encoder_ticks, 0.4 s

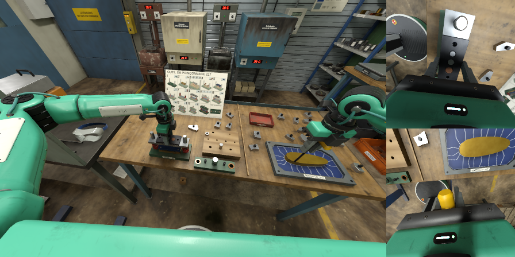R joints 104 82 -98 124 -85 94 -137, 436 -412 217, 0 0 -100, -2 -100 0, 19. L joints 90 39 -99 108 -92 82 -27, 546 148 118, -1 0 -100, 100 -10 -1, 56. Torso joints 685. Base. Head 3 46. Camera 136 3 618, 69 4 -72, 5 -100 0
3236,2980,929,3458,1079,3112,488,19,3071,2487,927,3271,999,2979,1745,56,685,0,0,2048,2081,2568

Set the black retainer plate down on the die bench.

3237,2981,929,3458,1080,3113,488,11,3076,2488,930,3275,1001,2983,1747,46,685,0,0,2048,2082,2568
